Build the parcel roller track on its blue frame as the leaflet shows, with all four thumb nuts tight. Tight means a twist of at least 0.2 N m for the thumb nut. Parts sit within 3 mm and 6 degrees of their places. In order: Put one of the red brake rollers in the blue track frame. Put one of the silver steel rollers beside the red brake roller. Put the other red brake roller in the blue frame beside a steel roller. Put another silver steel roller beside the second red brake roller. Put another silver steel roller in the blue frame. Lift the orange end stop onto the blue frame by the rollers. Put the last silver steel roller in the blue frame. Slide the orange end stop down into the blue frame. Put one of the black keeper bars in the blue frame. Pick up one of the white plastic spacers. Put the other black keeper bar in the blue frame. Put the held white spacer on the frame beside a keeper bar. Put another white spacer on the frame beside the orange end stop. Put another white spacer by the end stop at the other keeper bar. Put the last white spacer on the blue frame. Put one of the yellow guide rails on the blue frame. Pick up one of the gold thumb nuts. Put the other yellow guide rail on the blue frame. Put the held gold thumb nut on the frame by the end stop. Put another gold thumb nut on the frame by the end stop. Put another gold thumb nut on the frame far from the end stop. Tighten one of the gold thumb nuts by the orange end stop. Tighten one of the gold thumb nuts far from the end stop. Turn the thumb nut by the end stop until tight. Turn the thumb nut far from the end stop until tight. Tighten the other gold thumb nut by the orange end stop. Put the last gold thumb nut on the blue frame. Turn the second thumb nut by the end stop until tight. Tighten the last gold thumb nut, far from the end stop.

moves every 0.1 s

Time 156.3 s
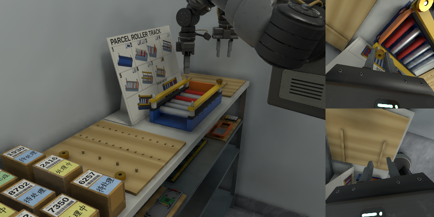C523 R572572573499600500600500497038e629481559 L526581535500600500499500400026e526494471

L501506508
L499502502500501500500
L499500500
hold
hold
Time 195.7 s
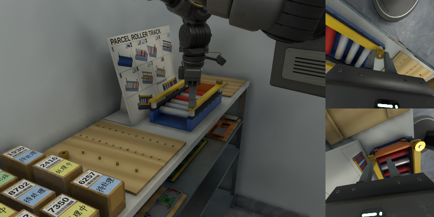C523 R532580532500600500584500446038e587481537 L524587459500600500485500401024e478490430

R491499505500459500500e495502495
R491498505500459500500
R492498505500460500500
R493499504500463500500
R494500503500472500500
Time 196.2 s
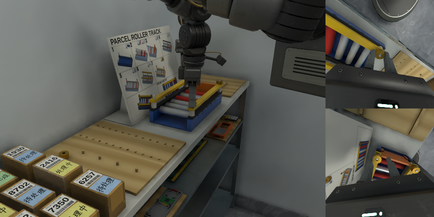C523 R528580535501600500599499510038e584480533 L524587459500600500485500401024e478490430

R497500501500485501500
R499499501
hold
hold
R499507500 L501499499500513500500
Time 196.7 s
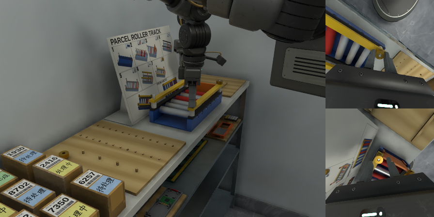C523 R527580535500600500597500524038e584479532 L524587459500600500485500401024e478490430

R498514500500501499500 L501499499500525500500
R499515500 L501499499500533500500
R500510499500501500475 L500499500500533500515e501497500
R500504499501503501500 L500499500500522500512
R501501499501510500500 L501499500500510500500
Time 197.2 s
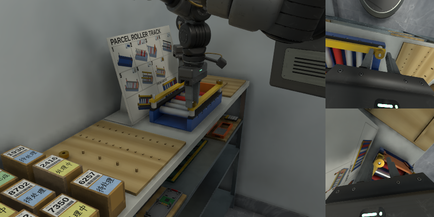C523 R526585535500600500598500521035e582483532 L524587459500600500445500416038e479490429

R500500500500529500500
R501501500500550500500e503517512 L500498500
R501501500500563500500 L499490500
R501501500500567500500 L495482501500497501500
R501501500500567500500 L476484498500486501500
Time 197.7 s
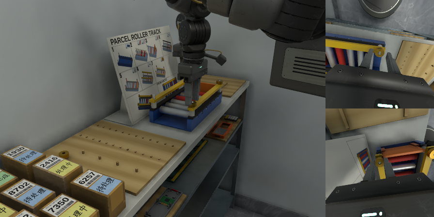C523 R526585535501600501584500446024e583490536 L523583459500600500445500417038e479487428

R501501500500567500500 L455492493500473500500
R501501500500567500500 L440498488500465499500
R501501499500567500500e503511506 L438501484500464500500
R501501499500567500500e502505503 L438503480500464501500
R501501499500567500500e500504501 L438505475500464501500
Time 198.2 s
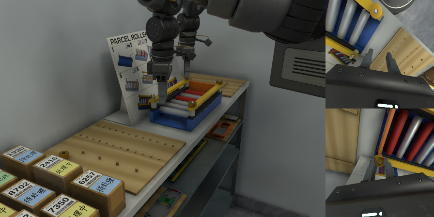C523 R526585535500600500489500401024e584496539 L498582453500600500494500400038e470488405

R502501499500567500500e500502501 L440507470500463500500
R501501499500567500500e501500501 L444510467500461500500
R501501499500567500500e501501501 L446513465500461501500
R501501499500568500500e500501500 L444515463500461501500
R501501499500567500500e500500500 L443515463500465501500
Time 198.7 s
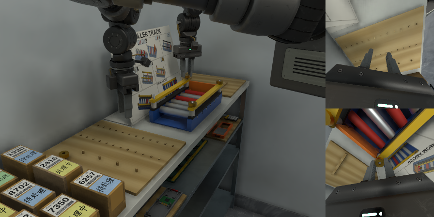C523 R526585535500600500406500466024e584496539 L470587437500600500555500417038e468495381

R501501499500567500500e499502500 L443515463500467501500
R501501499500566500500e500503501 L446513466500466501500
R501502499500567500500e500501500 L448512469500462501500
R501501499500567500500e500501500 L450513471500461500500
R501501499500567500500e499500499 L452514473500463500500
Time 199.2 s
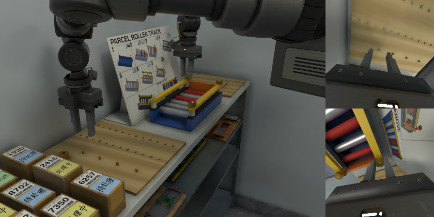C523 R526585535500600501428500570024e584496539 L444594421501600500593500464038e468501370

R501501499500566500500e500500500 L462511479500472501500
R500501499500563500500e499497498 L474508486499481501500
R500501499500542500500 L488504493499490501500
R500501499500519500500
hold
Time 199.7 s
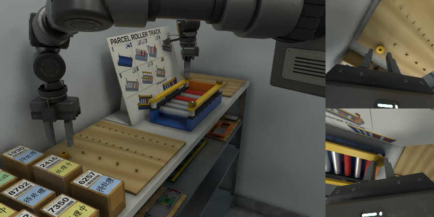C523 R526585535500600500502500600024e584496539 L432597414500600500600500493038e468504371

hold
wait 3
L500500501
hold
hold
hold
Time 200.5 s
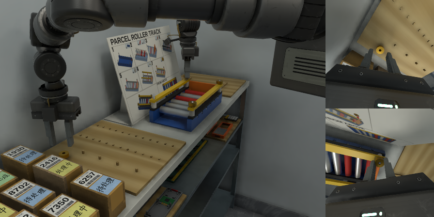C523 R526585535500600501502499600024e584496539 L432597414500600500600500493038e468504371

R500501499500524500500e501501501 L500508500
R500501500500549500500e501501501 L500516500501500500500
R500501500500565500500 L501521499
R500501500500561500514 L501519498
R500501499500538500512 L502513499
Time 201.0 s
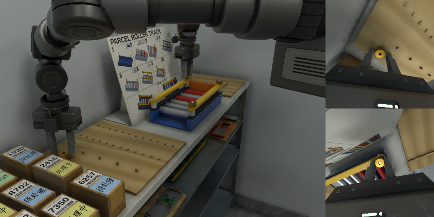C523 R526585535501600500573499568024e584498540 L433605414500600500600500493038e468507372

R500501499500510500500 L501507500500500500475
R500501499500475500500
R500500500500450501500e500488498
R501499500500437500500
R501499501500433500500 L501498500
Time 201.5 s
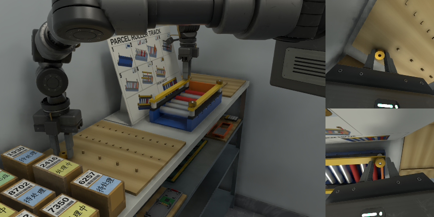C523 R526585535500600501523499597036e584496539 L433606414500600500600500493026e468508372

R501500501500433500500e499483494 L501490501500499500500
R500500501499434500500 L504482503500496500500
R500499500500434500500 L518478511500486500500
R500499499500434500500 L535479519500475500500
R501500499500433500500e499493497 L548480529500467500500e501491501
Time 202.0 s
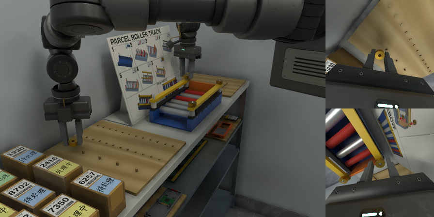C523 R526586535500600500422500563036e583489536 L441598419500600500599500515025e468505370

R501500500500433500500 L552479536500465500500
R501500500499434500500e500499500 L550479541500466499500e498487523
R500500501500434500500e500502501 L546480544500466499500e498484532
R500500501500434500500e501504502 L542477547500465499500e498478541
R500500501500434500500e500502501 L541474551500464499500e501474548
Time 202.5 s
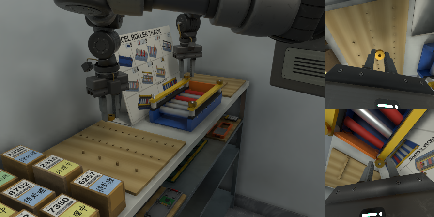C523 R526586535500600500409500458036e583488536 L464587440499600501574500567025e467498381

R501501500500434500500 L541475553500466499500e505474555
R501500499499433500500e500499499 L541478555500467499500e508474558
R501500500500433500500e500501500 L540485554500466500500e510482557
R500500500500433500500e500503502 L539490552500463500500e512491556
R500501500500433500500e500501500 L540495549500463499500e513497553
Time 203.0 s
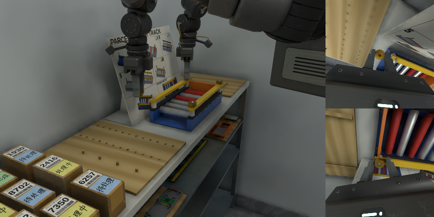C523 R526586535500600500498500400036e583488535 L483579465500600500524500597025e471488407

R500500500500433500500e500499499 L538498544500467499500e516494550
R500499500500434500500e500499499 L529502532500477500500e514495537
R501499499500437500500e500500500 L518505518500486500500e509499523
R501499499499458500500 L507505507501494500500
hold
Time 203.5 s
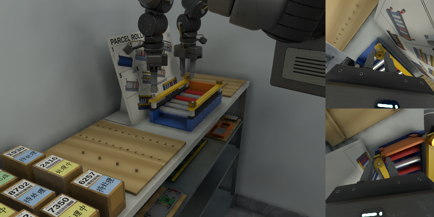C523 R527586535500600500578500438036e583488535 L493581477500600500496500600025e476487423

R499500500500496500500
L500500500500500500500
hold
R501500501500487500500e500502501 L501501500
R500500501500463500500 L500504499
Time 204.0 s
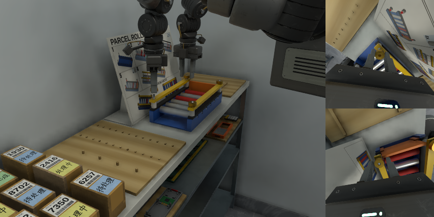C523 R526586535500600500585500447036e583488535 L493581477500600500495500600025e476488423

R500500501500444500500e499493496 L500506498499500500500
R500499501500435500500 L500506498
R501499500500448500477 L501504499
R501500500500475500500 L500502501
R500500499500509500500 L500501501
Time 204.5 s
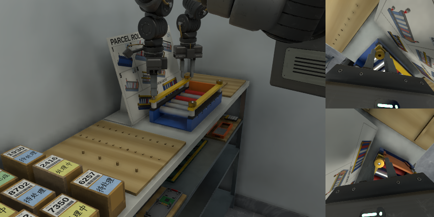C523 R526586535500600500598500518026e582484533 L493583477500600499495501600025e476489424

R500500500500539500500 L500501499
R501500500500559500500 L500502499
R501501500500567500500 L501504499
R501501500500555500500 L501505500
R502501500500531500500
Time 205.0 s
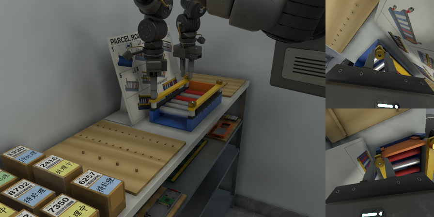C523 R526586535500600500578500437026e583490536 L493585476500600499495501600025e476490424

hold
hold
hold
hold
R501501500500524500500 L501500500
R501501500500549500500 L501501500501504500500
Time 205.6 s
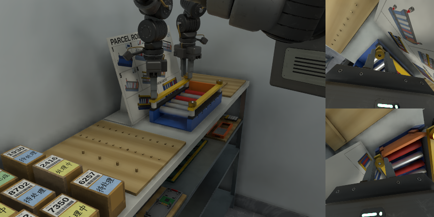C523 R526586535500600500562500422026e584491537 L493585476500600499496501600025e476490424

R501501500500565500500 L501502500501524500500
R501501500500567500500 L501501500500547500500
R501501501500567500500e501511504 L500501500500562500500e504490503
R501501501500567500500e501504502 L500501500500566500500
R501501501500567500500e501500501 L500501500500567500500
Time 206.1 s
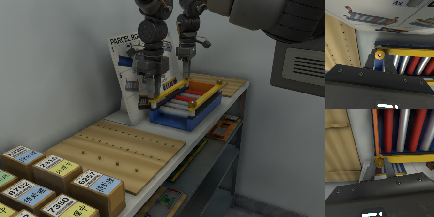C523 R526586535500600500457500410026e584497539 L493586476500600500572500570024e477487425

R501501500500566500500e501500501 L500501500500566500500
R501501500500567500500e501500501 L500501500500566500500
R501501500500568500500e501500501 L500501500500567500500
R501501500500567500500e500502501 L500501500500566500500e501498501
R501501500500566500500e500500500 L500501501500565500500
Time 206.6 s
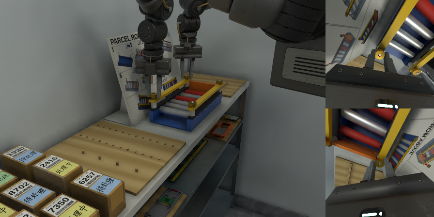C523 R526586535500600500400500499026e584497540 L493586476500600500595500468024e479483426

R501501500500566500500e500500500 L500501501500566500500
R501501500500567500500e500502501 L500501501500567500500e499503499
R502501500500567500500e499503500 L500501501500566500500
R502502500500567500500e500500500 L501501501500566500500
R501501500500567500500e500500500 L501501501500567500500
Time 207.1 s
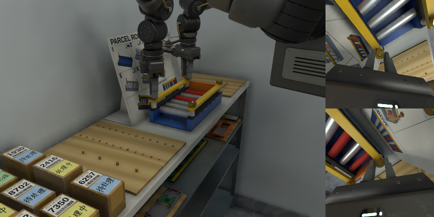C523 R526586535500600501455499589026e584497540 L493586476500600500514500401024e479482427

R501501500500566500500e500501500 L501501500500561500514
R501501500500567500500e500501500 L501501500500539500512
R501501500500567500500e501502501 L501500500500510500500
R501501500500567500500 L500499500500475500500
R501500500500562500515e501505502 L500499500500450500500
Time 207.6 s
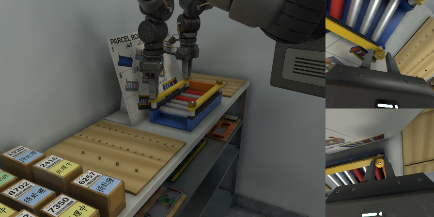C523 R526586535500600501560499580024e584498540 L493586476500600500490500401036e480481427

R501501501500539500512 L500500500500436500500
R501501501500510500500 L500499500500434500500
R501501500500475500500 L501499500500433500500
R500499500499450500500e500486497 L501499500500434500500
R500499500500437500500 L500500500500434500500
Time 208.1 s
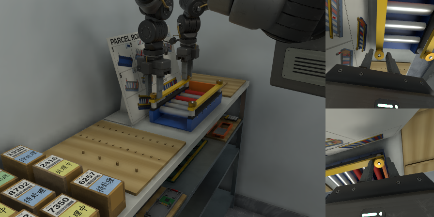C523 R527586535500600500544500590036e584497539 L493586476500600500584500446036e477486425

R500499500500433500500 L500500500500433500500
R500500499500433500500e498484493 L500501500500433500500
R500500500500434500500 L500500500500433500500
R500500500500433500500 L500500500500433500500e498506498
R500500501500433500500e499493496 L500500500500433500500
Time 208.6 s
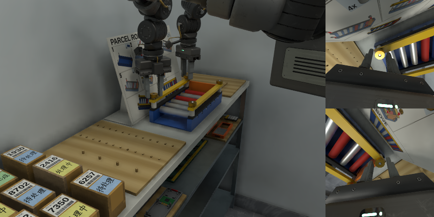C523 R526586535500600500438500579036e583489536 L493586476500600500585500552036e475491423

R500499501500433500500e500498499 L501500501500433500500
R500500501499434500500e500501501 L500500501500433500500e500505501
R501500500500434500500e500501501 L500500500499434500500e501499502
R501500500500434500500e500500500 L500499500500434500500
R501500499500433500500e500501500 L500499500500433500500e500500500
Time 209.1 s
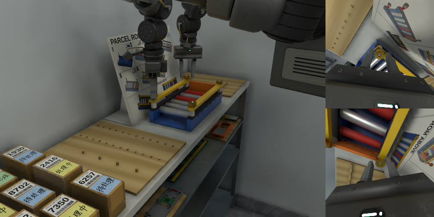C523 R527586535500600500402500480036e583489536 L493586477500600500492500600036e475493423

R500500500500432500500e499500499 L500499500500433500500e501498501
R499500499500432500500e499500499 L500500499500433500500
R499500500500434500500e499500499 L500500500500434500500
R500500500500434500500e499500499 L500500499500433500500e500499500
R500500499500433500500e500501500 L500500500500433500500
